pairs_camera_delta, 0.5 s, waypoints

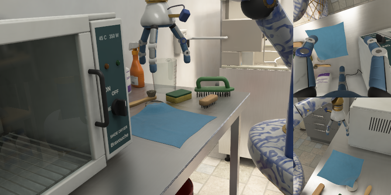R 36 -99 775, 7 95 30, -97 13 -20, 127, tips 0 -75 149, 60 35 150, -60 35 150. Camera 374, -7 -95 -30

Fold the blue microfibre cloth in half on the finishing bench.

position x=+0 y=+0 z=+0 grip=-54 thumb thumb_x=+0 thumb_y=+15 thumb_z=+2 index index_x=-30 index_y=-17 index_z=+1 middle middle_x=+30 middle_y=-17 middle_z=+1
